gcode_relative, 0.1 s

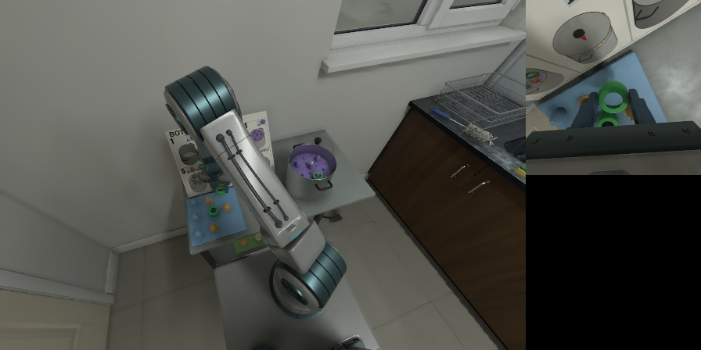R 501 151 67, 0 0 -100, -41 -91 0, 44. Base. Head -18 52. Camera -5 127 781, 58 -19 -79, -31 -95 0

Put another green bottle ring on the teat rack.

G91 G1 X-0.6 Y0.3 Z8.7 A0.0 B0.0 C0.0 S31.5
